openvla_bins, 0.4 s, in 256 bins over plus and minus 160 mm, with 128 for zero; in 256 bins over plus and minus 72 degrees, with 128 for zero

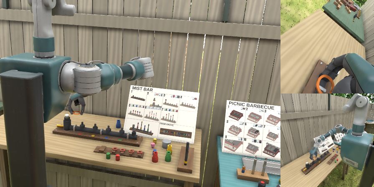R -352 104 1563, -5 95 30, -97 -11 20, 38, tips 15 21 124, 24 74 125, 7 75 125, -10 42 56, -22 42 51. Base. Camera 745, 5 -95 -30

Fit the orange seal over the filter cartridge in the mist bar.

93 113 156 128 128 128 63 128 128 128 128 128 128 128 128 128 128 128 128 128 128 128 128 128 128
